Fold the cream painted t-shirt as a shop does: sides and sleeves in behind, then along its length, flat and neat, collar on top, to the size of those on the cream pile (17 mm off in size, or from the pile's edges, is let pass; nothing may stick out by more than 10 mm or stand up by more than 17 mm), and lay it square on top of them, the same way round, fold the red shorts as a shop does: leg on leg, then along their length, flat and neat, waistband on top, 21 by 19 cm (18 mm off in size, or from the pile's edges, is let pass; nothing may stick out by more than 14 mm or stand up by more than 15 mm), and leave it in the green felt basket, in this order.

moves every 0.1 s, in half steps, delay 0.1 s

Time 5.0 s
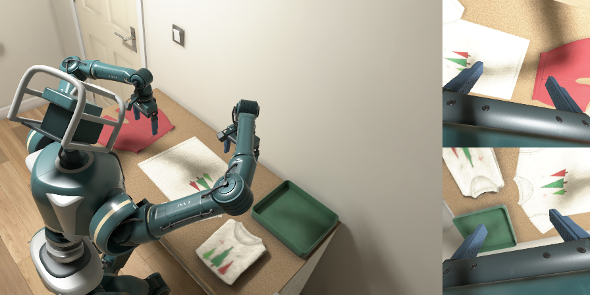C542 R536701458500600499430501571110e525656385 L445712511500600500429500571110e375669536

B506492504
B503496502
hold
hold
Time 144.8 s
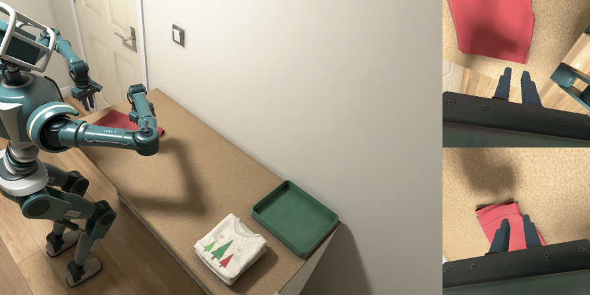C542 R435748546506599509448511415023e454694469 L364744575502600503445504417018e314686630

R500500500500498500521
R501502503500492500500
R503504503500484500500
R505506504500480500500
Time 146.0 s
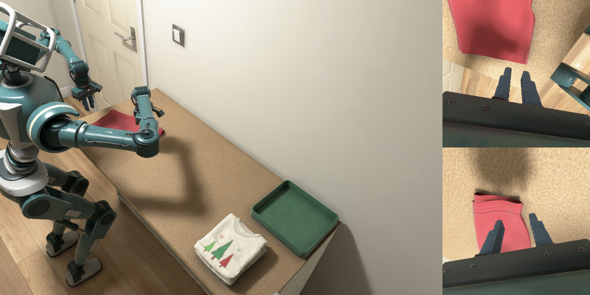C542 R436750549501599512488512401044e454696469 L364744575502600503445504417018e314686630

R504508506502466501500
R504508506502466501500
R503508508502466501500
R506508507501466498500
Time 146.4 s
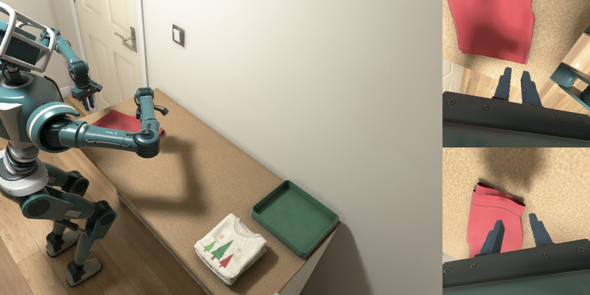C542 R437752551497599513514513402044e454698470 L364744575502600503445504417018e314686630

R506508507501464498500
R504508506502464501500
R504508506502466501500e500500504
R504508506502466501500e500494509
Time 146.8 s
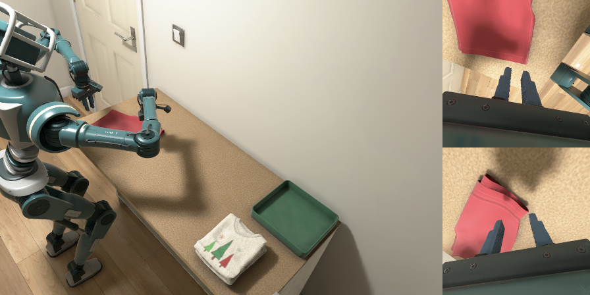C542 R438754552493599512540514409044e454699471 L364744575502600503445504417018e314686630

R504508506502468501500e500498509
R504508506500470500500
R505508504501470498500
R505506504503470499500
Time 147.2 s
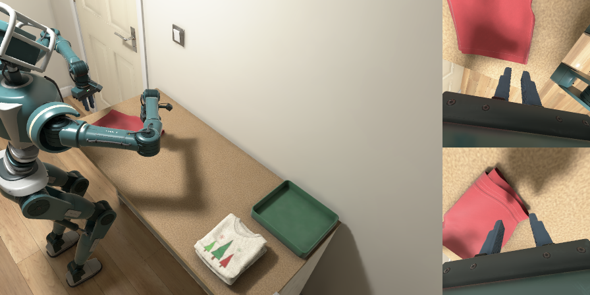C542 R439756553490599511561515422044e454698473 L364744575502600503445504417018e314686630

R504506506502472501500
R502506505500476500500
R503506503500478500500
R503506503502478501500
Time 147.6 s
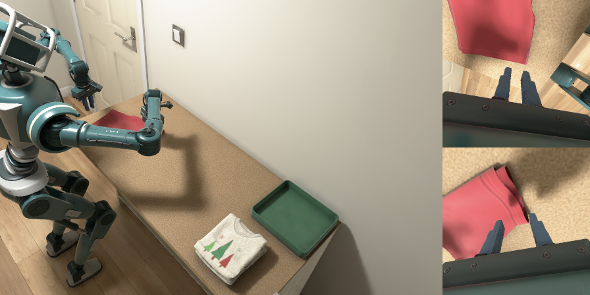C542 R440757555488599509576515436044e454699474 L364744575502600503445504417018e314686630

R503504503502480501500
hold
hold
hold
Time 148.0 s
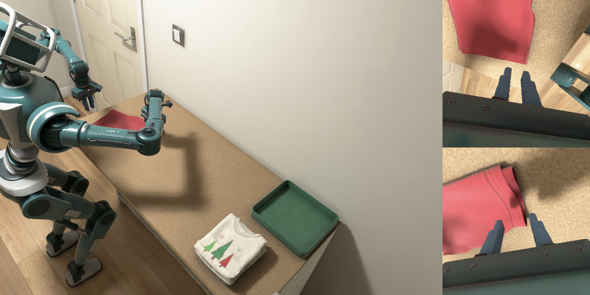C542 R440758555486599508583516447044e454700475 L364744575502600503445504417018e314686630

R503514499
R503530499
R503538499
R501540498500498500500
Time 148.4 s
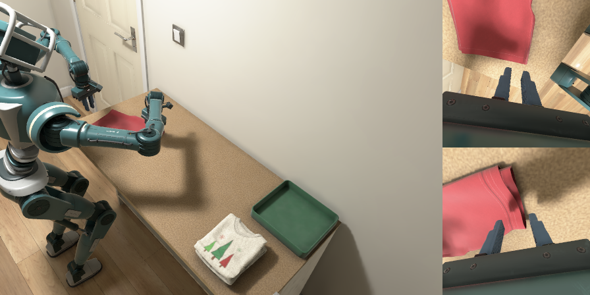C542 R441761555487599509583516447044e454701475 L364744575502600503445504417018e314686629

R503538499
R500534500
R500526500
R500520500
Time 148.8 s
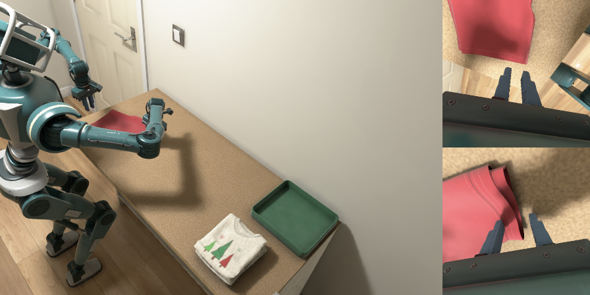C542 R441769555486599509584516448044e454705476 L364744575502600503445504417018e314686629

R500512500
hold
hold
R494506504504500506460
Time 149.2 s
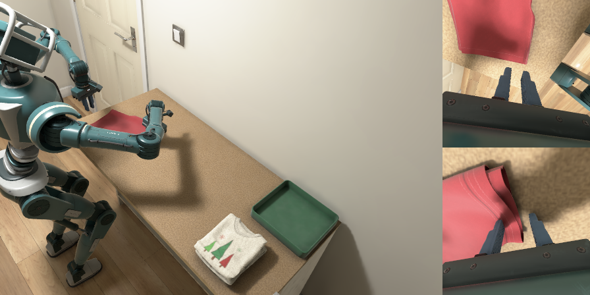C542 R441771555487599508584516447044e453705476 L364744575502600503445504417018e314686629

R490504508508500512460
R484504510510500516460
R484504510509500513466
R488504508507500510500
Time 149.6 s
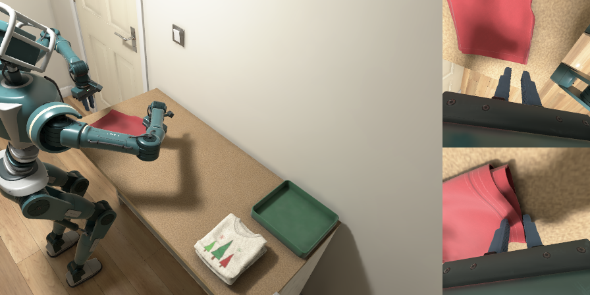C542 R439771556479597513582524448021e453706475 L364744575502600503445504417018e314686629

hold
hold
hold
R496496500496500498500
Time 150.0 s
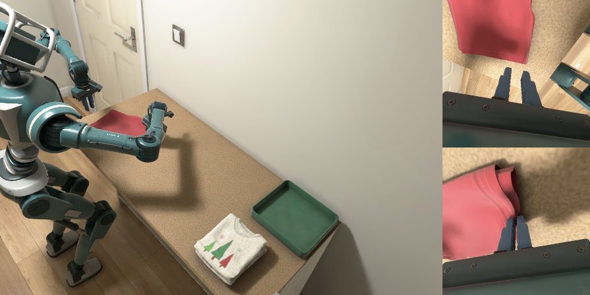C542 R438771557477596515581528449005e453707474 L364744575502600503445504417018e314686630

R493482501494500495500
R492472503493500490500
R491460505495500491500
R490454507495500491500
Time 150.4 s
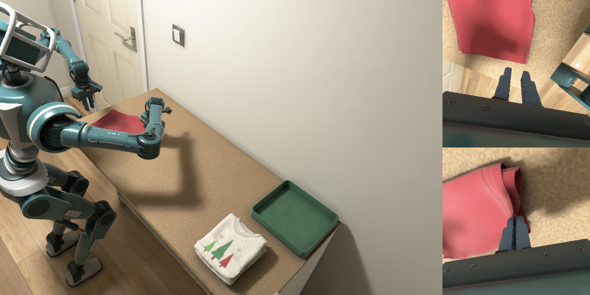C542 R437766557481597512582522448003e454705476 L364744575502600503445504417018e314686630

R490456507493500490500
R490462507494500493500
R493468506496500494500e501476518
R497482503497500497500
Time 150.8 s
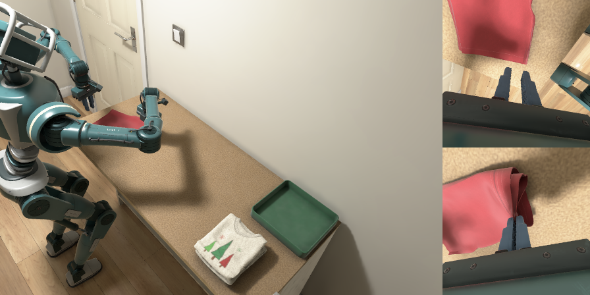C542 R435757559487599508583516447003e454701479 L364744575502600503445504417018e314686629

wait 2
R500500500
hold
R500502500
R503510497501500503500
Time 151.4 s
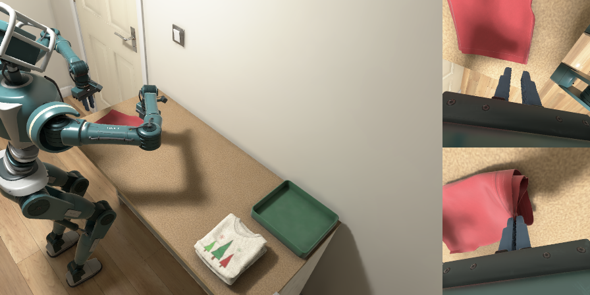C542 R434756559488599507584514447003e454699481 L364744575502600503445504417018e314686630

R507520494505500504500
R510528493506500507500
R511532494505500509500
R511534494505500509500
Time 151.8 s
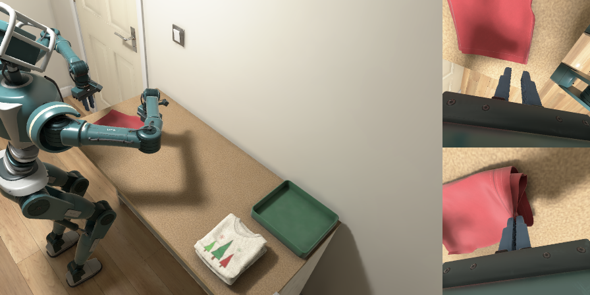C542 R436759558485598510583518448003e454701478 L364744575502600503445504417018e314686630

R512534492507500508500
R510530492507500508500
R509524495504500506500
R505514498
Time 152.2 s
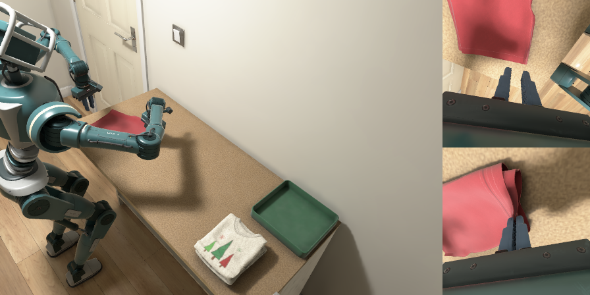C542 R438767556478596514582526449003e453705474 L364744575502600503445504417018e314686630

hold
hold
R500500500502500501519
hold
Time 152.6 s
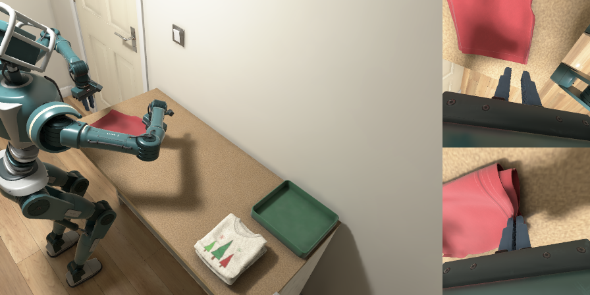C542 R439768556477596514582527449003e453706474 L364744575502600503445504417018e314686630

hold
hold
hold
hold
R506488496498500499540
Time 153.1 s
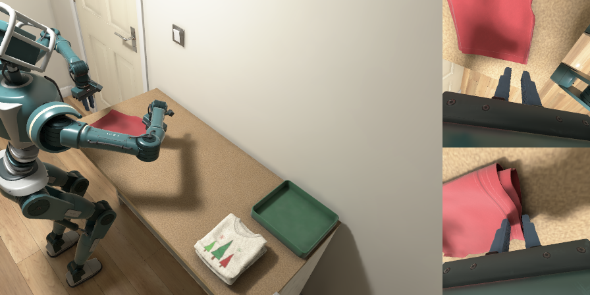C542 R439768556477596515581528449022e453706473 L364744575502600503445504417018e314686630

R510474493495500496540
R510468493496500494536
R506470496496500494500
R501476498495500491500
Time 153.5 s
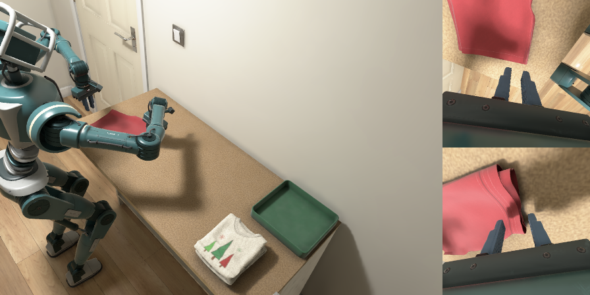C542 R440764555479597513582525448046e454704473 L364744575502600503445504417018e314686630

R494482499494500489500
R487488499493500490500
R485492500493500492500
hold
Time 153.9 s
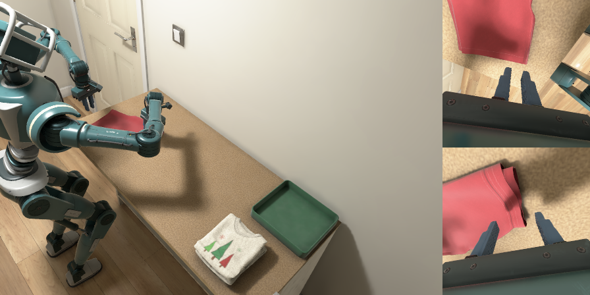C542 R439760555486599509584517448064e454701475 L364744575502600503445504417018e314686630

hold
R500500500
hold
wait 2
R499512502
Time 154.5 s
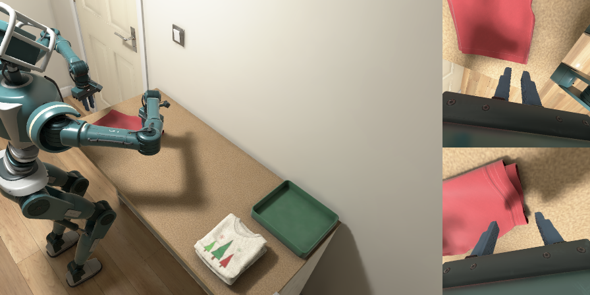C542 R438759555488599507584514447064e454700476 L364744575502600503445504417018e314686630

R497526501
R497534501
R500534500499500497500
R500534500
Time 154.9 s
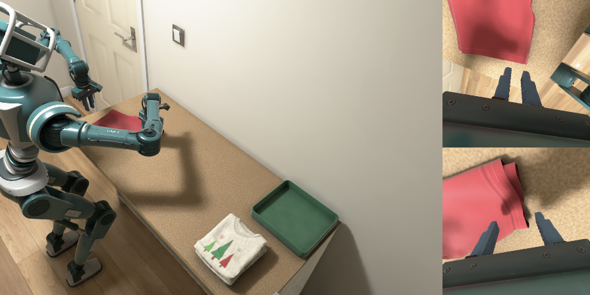C542 R438764555488599507584514447064e454702477 L364744575502600503445504417018e314686630

R500532500
R502528501
R500522500
hold
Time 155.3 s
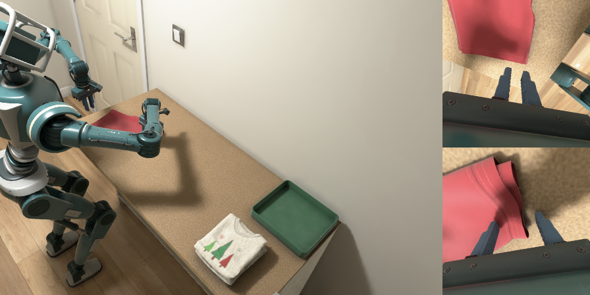C542 R438771555489599507584513447064e453705478 L364744575502600503445504417018e314686630

hold
hold
R494506504504500506471
R488506508506500511500
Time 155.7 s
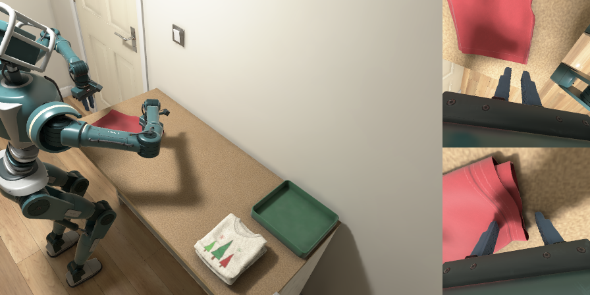C542 R438771555489599507584513447065e453706478 L364744575502600503445504417018e314686630

R482506511509500513500
R476508513509500513500
hold
R489506506504498506495
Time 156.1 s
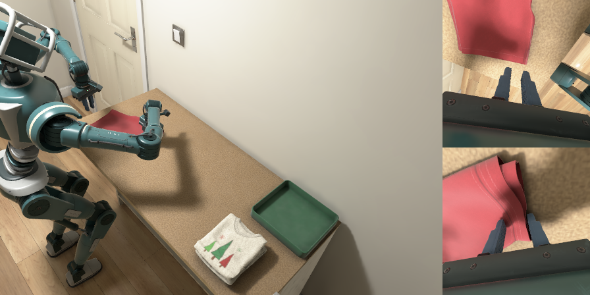C542 R436771557483598511582520447036e453707476 L364744575502600503445504417018e314686629

R489506504502498505500
hold
R491506505502500505490
R489506506507500510490
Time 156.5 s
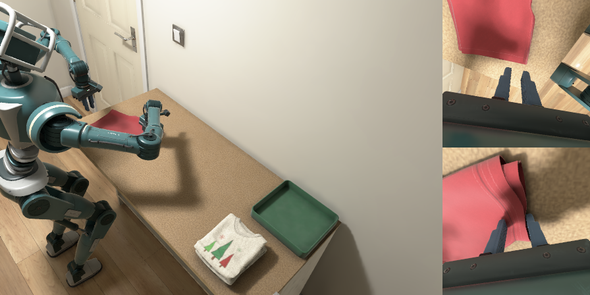C542 R435771557482598511583521448030e453707476 L364744575502600503445504417018e314686630

R490504507512500517490
R488506508512500521490
R490504507511500518503
R489506506
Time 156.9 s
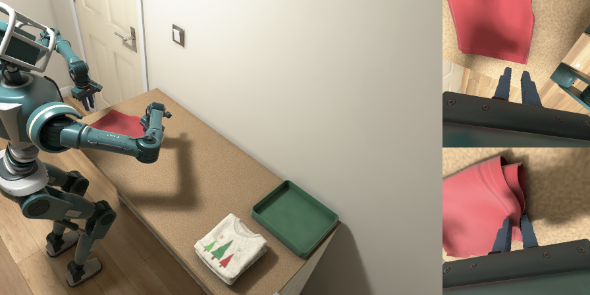C542 R434771558472594518579533449021e453708474 L364744575502600503445504417018e314686630

R491508505504500506497
hold
hold
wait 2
R491508505508498512490e499504493
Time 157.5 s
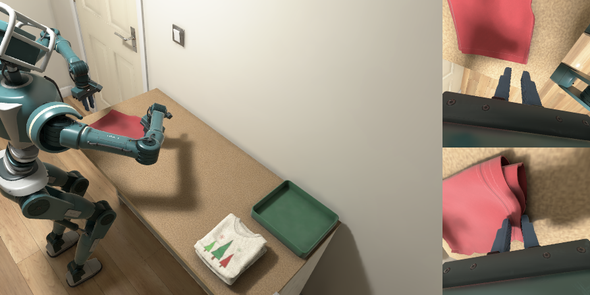C542 R434771558469593519578536450019e453709473 L364744575502600503445504417018e314686630

R489506506515498520490
R491504505510500516495
R494504504504500506495
hold
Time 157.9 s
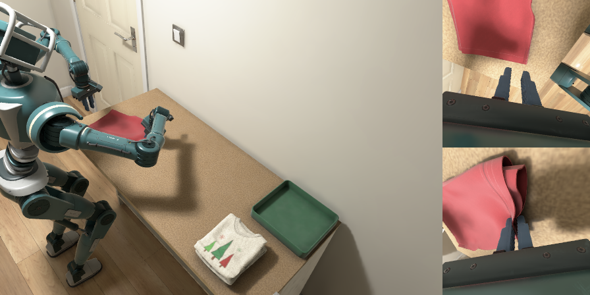C542 R433771558461588525575547453006e452710470 L364744575502600503445504417018e314686630

hold
hold
R495490502497500497500
R492472503493500492500
R491458505492500488490
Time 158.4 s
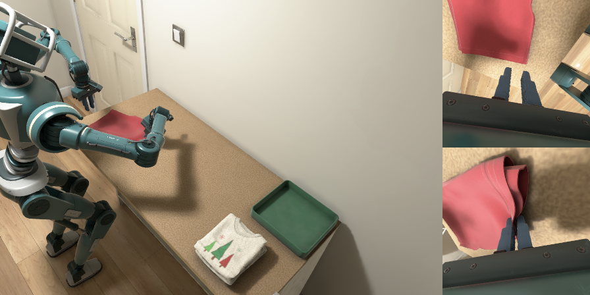C542 R432770559461589525575546453005e453710471 L364744575502600503445504417018e314686630

R490448507491500485500
R488442508488500483500
R485440509487500481500
R487442509487500481500
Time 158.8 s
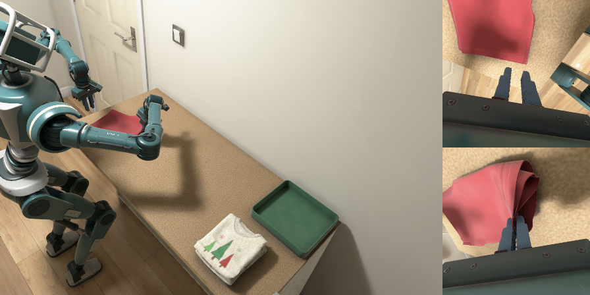C542 R430759560471594518579534450004e454704475 L364744575502600503445504417018e314686630

R485444509489500482500
R485450509490500484500
R486458507491500487500
R492476503493500492500
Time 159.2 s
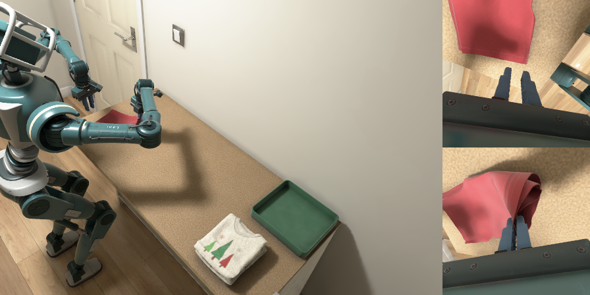C542 R427747562485598510583519447004e454696483 L364744575502600503445504417018e314686630

R497492501497500497500
hold
hold
hold
R495486502499500497500
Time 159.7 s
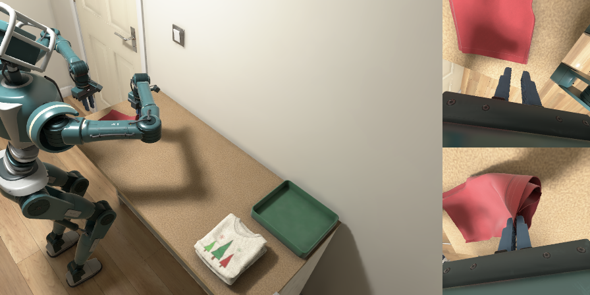C542 R426744562488599507584514447004e453694486 L364744575502600503445504417018e314686630

R489470504498500495500
R487458505496500494500
R484454506494500493500
R483450508494500493500e492460527
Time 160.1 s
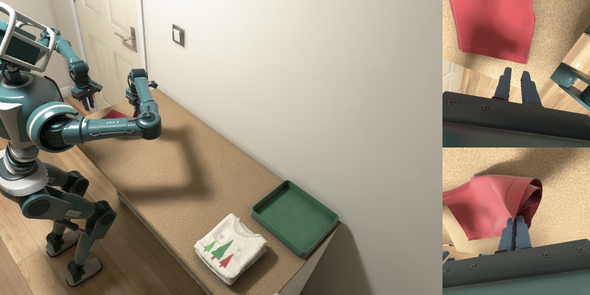C542 R424739563491599506584511447004e453691489 L364744575502600503445504417018e314686630

R485448509494498493500e489458528
R486444511493500490500e488464532 Le500494500
R487442514493500490500e486468535
R487438518494500493500e483464536
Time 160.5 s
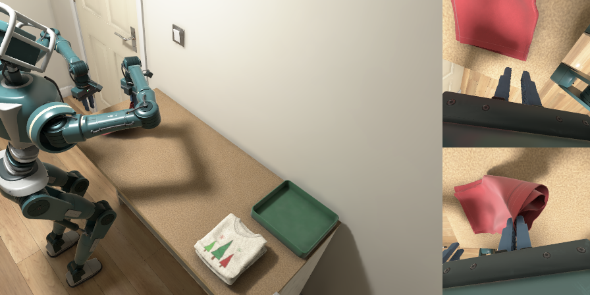C542 R420726566498600501584502446004e450681497 L364744575502600503445504416018e314685629

R488436521e481460533
R488434526497500497500e475446530
R488436526498500495500e471438526
R488434526498500495500e467436525
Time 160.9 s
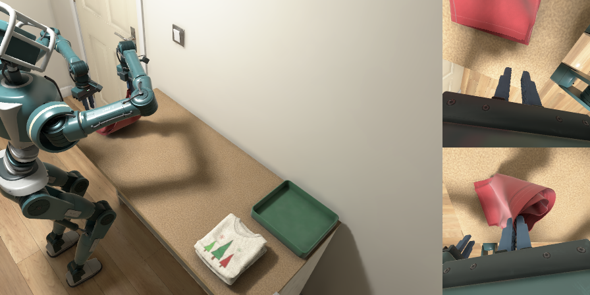C542 R418713570501600499584499446004e446674503 L364745575502600503445504417018e314685629

R490436522e468440518
R495440515499500497500e468442507
R500442509e472450503
R509446504502500501500e479460497
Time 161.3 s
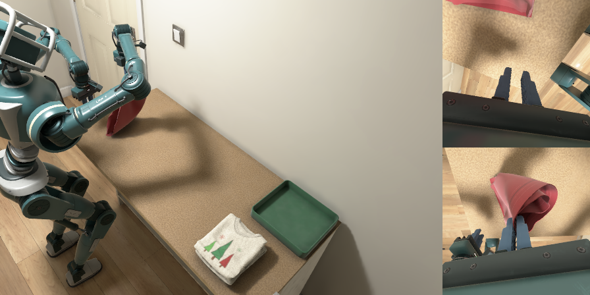C542 R416699574504600497584496446004e439660506 L364744575502600503445504417018e314685629

R520448505503500503500e482466492
R527454503503500503500e485476493
R531458503e487478494
R532464501501498503500e487478494
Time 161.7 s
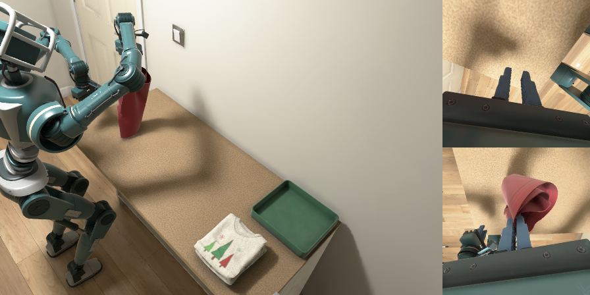C542 R420688576502600499584498446004e435653505 L364745575502600503445504417018e314686629

R530468501503500503500e492484494
R518482499
hold
R500500500
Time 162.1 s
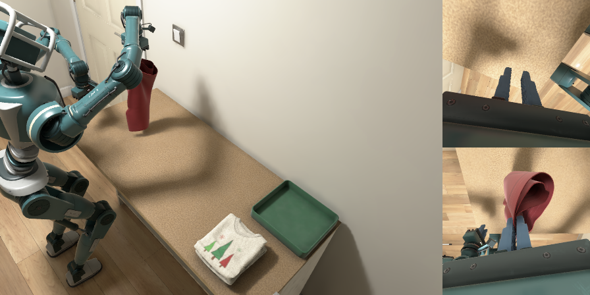C542 R426682576500600500584501446004e433650504 L364744575502600503445504417018e314685629

hold
hold
hold
hold
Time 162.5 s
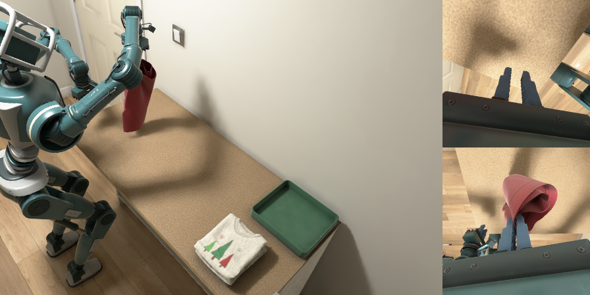C542 R426682576500600500584500446004e433650504 L364744575502600503445504417018e314685629

hold
hold
hold
hold
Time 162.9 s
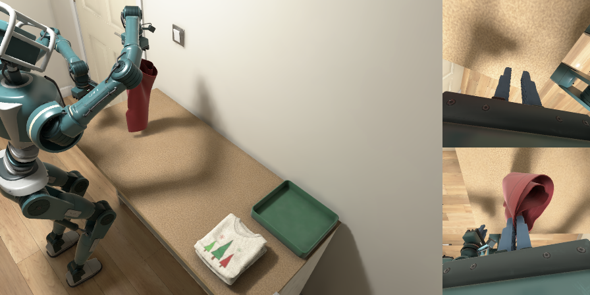C542 R426682576500600500584500446004e433650504 L364744575502600503445504417018e314685629

hold
hold
hold
hold
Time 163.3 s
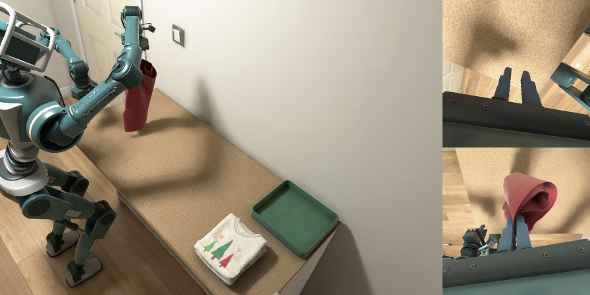C542 R426682576500600500584500446004e433650504 L364744575502600503445504417018e314685629

hold
hold
hold
hold
